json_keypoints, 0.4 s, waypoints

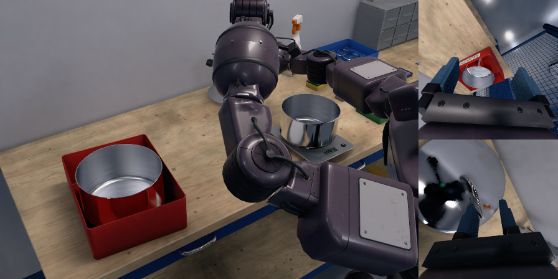R 680 -780 81, 16 -54 -83, 25 -79 56, 38. L 532 -30 446, 0 0 -100, 0 100 0, 94. Camera 425 855 930, 17 -80 -58, -98 -21 -1
{"right": {"points": [660.5, -715.6, 180.9, 672.6, -756.9, 65.2, 686.9, -802.8, 97.6]}, "left": {"points": [532.0, -30.5, 566.1, 532.1, 26.6, 446.2, 532.1, -87.4, 446.1]}}

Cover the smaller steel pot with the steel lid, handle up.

{"right": {"points": [663.0, -720.2, 143.2, 676.5, -765.5, 30.3, 688.3, -803.5, 57.2]}, "left": {"points": [531.9, -30.3, 566.4, 532.0, 26.8, 446.5, 532.0, -87.2, 446.4]}}
